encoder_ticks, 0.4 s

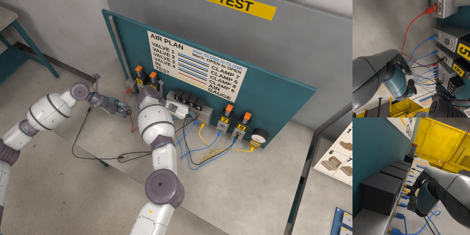R joints 122 -1 -104 47 53 -112 139, 956 -54 930, 27 -30 -91, -7 -95 30, 0, tips 23 44 134, 27 69 135, 9 56 78. L joints 88 52 -50 87 111 -70 124, 831 207 977, 20 -98 -3, 0 -3 100, 8, tips 24 -38 133, 26 -79 135, 9 -54 93. Torso joints 374. Base. Camera 467 -288 1949, 40 25 -88, 48 -87 -3
3431,2038,859,2580,2648,778,3629,0,23,44,134,27,69,135,9,56,78,3055,2644,1484,3039,3307,1251,3456,8,24,-38,133,26,-79,135,9,-54,93,374,0,0,2048

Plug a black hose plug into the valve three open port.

3432,2036,860,2576,2647,777,3626,0,26,52,130,29,59,129,9,56,78,3055,2644,1484,3038,3307,1251,3455,8,24,-38,133,26,-78,135,9,-54,92,375,0,0,2048
